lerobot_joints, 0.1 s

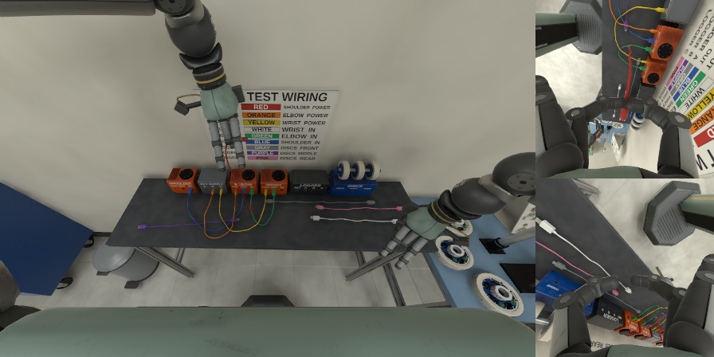R joints 95 93 -101 129 -78 2 -18, 348 -401 165, 5 17 -98, -80 59 6, 15, tips 0 -17 129, 23 103 129, 0 15 130, -23 103 129. L joints 133 27 -112 102 -70 41 -8, 498 81 404, -4 -18 -98, 100 7 -5, 0, tips 0 11 128, 23 -102 130, 0 -6 130, -23 -103 128. Torso joints 847. Base. Head 0 51. Camera 131 -4 707, 63 0 -78, 0 -100 0
{"right_j1.pos": 95.0, "right_j2.pos": 93.3, "right_j3.pos": -100.8, "right_j4.pos": 128.9, "right_j5.pos": -77.7, "right_j6.pos": 2.0, "right_j7.pos": -18.1, "right_grip.pos": 12, "right_thumb_x.pos": 0.0, "right_thumb_y.pos": -17.2, "right_thumb_z.pos": 128.9, "right_index_x.pos": 23.0, "right_index_y.pos": 102.8, "right_index_z.pos": 129.1, "right_middle_x.pos": 0.0, "right_middle_y.pos": 15.3, "right_middle_z.pos": 130.4, "right_ring_x.pos": -23.0, "right_ring_y.pos": 103.1, "right_ring_z.pos": 128.8, "left_j1.pos": 132.6, "left_j2.pos": 27.5, "left_j3.pos": -112.2, "left_j4.pos": 102.5, "left_j5.pos": -69.7, "left_j6.pos": 41.0, "left_j7.pos": -8.2, "left_grip.pos": 0, "left_thumb_x.pos": 0.0, "left_thumb_y.pos": 10.6, "left_thumb_z.pos": 128.2, "left_index_x.pos": 23.0, "left_index_y.pos": -102.1, "left_index_z.pos": 129.7, "left_middle_x.pos": 0.0, "left_middle_y.pos": -5.8, "left_middle_z.pos": 130.1, "left_ring_x.pos": -23.0, "left_ring_y.pos": -103.4, "left_ring_z.pos": 128.5, "t1.pos": 846.6, "forward.pos": 0.0, "left.pos": 0.0, "turn_left.pos": 0.0, "pan.pos": 0.1, "tilt.pos": 51.0}

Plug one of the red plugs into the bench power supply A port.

{"right_j1.pos": 95.0, "right_j2.pos": 93.3, "right_j3.pos": -100.7, "right_j4.pos": 129.1, "right_j5.pos": -77.8, "right_j6.pos": 1.9, "right_j7.pos": -17.9, "right_grip.pos": 12, "right_thumb_x.pos": 0.0, "right_thumb_y.pos": -17.2, "right_thumb_z.pos": 129.3, "right_index_x.pos": 23.0, "right_index_y.pos": 102.6, "right_index_z.pos": 129.3, "right_middle_x.pos": 0.0, "right_middle_y.pos": 15.0, "right_middle_z.pos": 130.4, "right_ring_x.pos": -23.0, "right_ring_y.pos": 102.4, "right_ring_z.pos": 129.5, "left_j1.pos": 132.6, "left_j2.pos": 27.6, "left_j3.pos": -112.1, "left_j4.pos": 102.6, "left_j5.pos": -69.7, "left_j6.pos": 41.0, "left_j7.pos": -8.2, "left_grip.pos": 0, "left_thumb_x.pos": 0.0, "left_thumb_y.pos": 2.3, "left_thumb_z.pos": 122.9, "left_index_x.pos": 23.0, "left_index_y.pos": -102.5, "left_index_z.pos": 129.4, "left_middle_x.pos": 0.0, "left_middle_y.pos": 8.3, "left_middle_z.pos": 120.9, "left_ring_x.pos": -23.0, "left_ring_y.pos": -105.1, "left_ring_z.pos": 126.7, "t1.pos": 846.6, "forward.pos": 0.0, "left.pos": 57.0, "turn_left.pos": -0.1, "pan.pos": 0.2, "tilt.pos": 50.9}
